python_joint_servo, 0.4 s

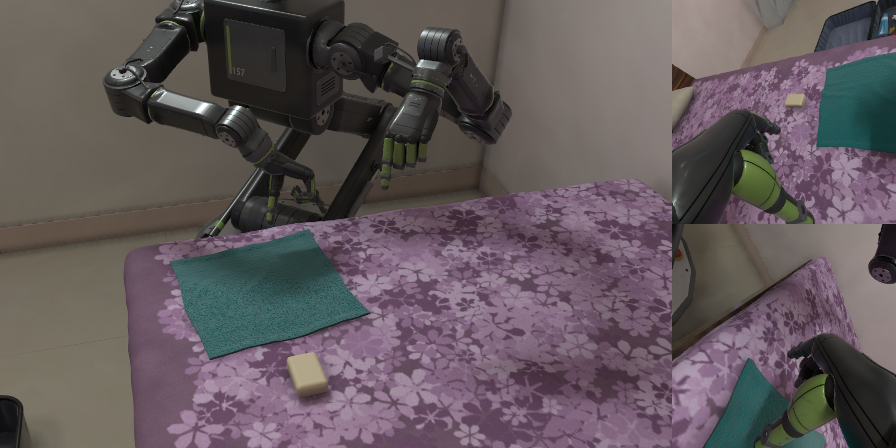R joints 78 -9 -90 81 -79 55 111, 317 246 68, 22 27 -94, -81 59 -2, 72, tips 15 -12 123, 15 106 124, 6 43 74, -10 40 66, -21 39 60. L joints -13 71 55 117 80 -99 10, 342 478 245, 0 0 -100, -100 0 0, 72, tips 15 12 123, 15 -106 124, 6 -44 74, -10 -40 66, -21 -39 60. Torso joints 94. Camera 1399 933 861, -74 -41 -54, -49 87 1
right.servo_j([1.368, -0.150, -1.570, 1.414, -1.381, 0.962, 1.938])
right.gripper.move(0.072)
right.move_thumb(0.015, -0.012, 0.123)
right.move_index(0.015, 0.106, 0.124)
right.move_middle(0.006, 0.043, 0.074)
right.move_ring(-0.010, 0.040, 0.066)
right.move_little(-0.021, 0.039, 0.060)
left.servo_j([-0.222, 1.234, 0.959, 2.034, 1.404, -1.722, 0.182])
left.gripper.move(0.072)
left.move_thumb(0.015, 0.012, 0.123)
left.move_index(0.015, -0.106, 0.124)
left.move_middle(0.006, -0.044, 0.074)
left.move_ring(-0.010, -0.040, 0.066)
left.move_little(-0.021, -0.039, 0.060)
torso.move(0.094)

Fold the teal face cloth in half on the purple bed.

right.servo_j([1.367, -0.150, -1.571, 1.419, -1.378, 0.957, 1.978])
right.gripper.move(0.071)
right.move_index(0.016, 0.106, 0.124)
left.move_index(0.016, -0.106, 0.124)
left.move_little(-0.020, -0.038, 0.060)
